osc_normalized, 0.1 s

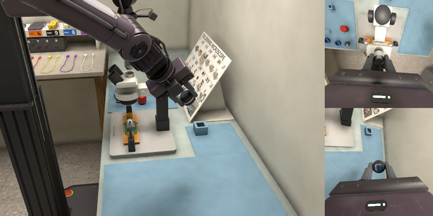R 424 -252 278, 56 35 -75, 80 0 60, 35. L 272 5 301, -1 0 -100, 2 -100 0, 31. Base. Camera 269 -968 655, 10 86 -49, 99 -12 -1

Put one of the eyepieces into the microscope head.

[0.000, 0.000, 0.000, 0.000, 0.000, 0.000, 0.67, -0.004, 0.002, -0.017, 0.000, 0.000, 0.000, 0.74, 0.000, 0.000, 0.000]
